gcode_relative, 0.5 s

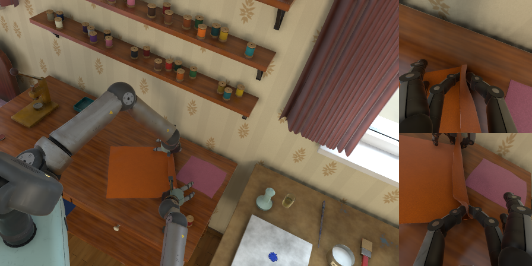R 554 297 819, 36 68 -64, 93 -24 26, 0, tips 0 -6 145, 23 78 145, 0 6 149, -23 78 145. L 612 543 806, 25 48 -84, 89 -46 0, 0, tips 0 9 146, 23 -78 145, 0 -9 148, -23 -80 143. Camera 225 -410 2016, 33 61 -72, 93 -33 15

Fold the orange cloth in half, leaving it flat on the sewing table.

T1 G91 G1 X0.9 Y0.7 Z-0.3
T2 G91 G1 X1.1 Y0.3 Z-1.0 A0.0 B0.0 C0.0 S0.0
